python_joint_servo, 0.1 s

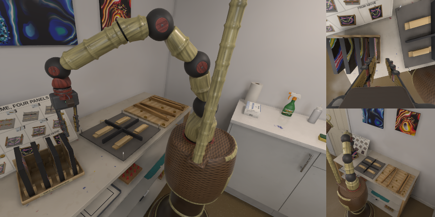R joints -42 24 19 79 0 59 55, 510 436 1072, -1 -1 -100, -23 -97 1, 32. Torso joints 263. Base. Camera -115 752 1515, 42 -79 -45, -86 -51 10
arm.servo_j([-0.738, 0.413, 0.330, 1.382, -0.004, 1.022, 0.968])
arm.gripper.move(0.032)
torso.move(0.263)
base.move(0.000, 0.000, 0.000)

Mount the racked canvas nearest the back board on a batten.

arm.servo_j([-0.764, 0.467, 0.311, 1.318, -0.001, 1.043, 1.017])
